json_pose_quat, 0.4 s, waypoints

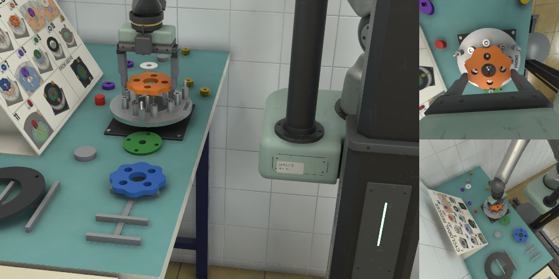R 114 470 99, 0 0 -100, 0 -100 0, 97. Camera -1028 182 614, 86 12 -49, 14 -99 1
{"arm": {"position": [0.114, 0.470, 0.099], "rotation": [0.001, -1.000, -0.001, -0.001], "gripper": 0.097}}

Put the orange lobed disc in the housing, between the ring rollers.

{"arm": {"position": [0.114, 0.470, 0.088], "gripper": 0.088}}
